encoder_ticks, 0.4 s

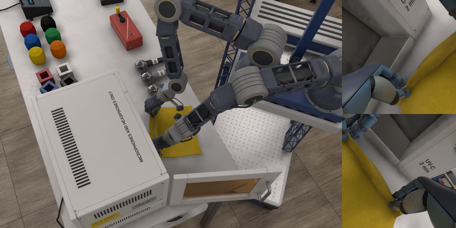R joints 93 76 20 126 -4 -51 -36, 367 -491 21, 0 0 -100, 59 -81 0, 0, tips 13 31 105, 19 43 106, 2 42 106, -11 39 102. L joints -53 79 9 77 22 -14 -29, 518 -413 20, 0 0 -100, -53 85 0, 0, tips 13 -26 104, 18 -40 105, 5 -39 106, -11 -38 102. Torso joints 769. Camera 1101 -214 1395, -48 -13 -87, -34 94 5
3106,2910,2273,3479,2001,1467,1644,0,13,31,105,19,43,106,2,42,106,-11,39,102,1443,2947,2150,2925,2294,1887,1718,0,13,-26,104,18,-40,105,5,-39,106,-11,-38,102,769

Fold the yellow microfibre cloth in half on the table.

3117,2899,2275,3519,1987,1418,1647,0,16,61,91,15,24,97,4,35,102,-11,38,102,1471,2920,2185,2992,2255,1824,1722,0,16,-52,93,15,-25,97,4,-31,101,-11,-39,102,769
